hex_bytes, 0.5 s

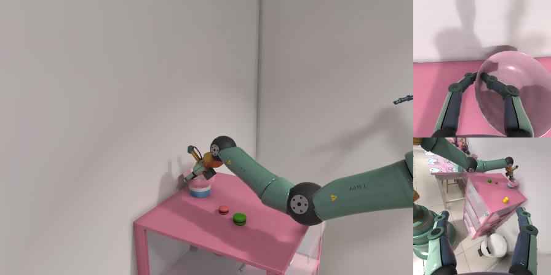R 542 187 860, -83 42 -37, -51 -31 80, 83, tips 0 -50 96, 0 49 97. L -60 380 872, -57 68 47, 61 -3 79, 0, tips 0 3 94, 0 -4 97. Camera 436, -1 28 96, 100 2 0

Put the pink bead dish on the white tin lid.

800800800800800800000800800800800800800800800800800800800B4F800A008BA80055D9BE
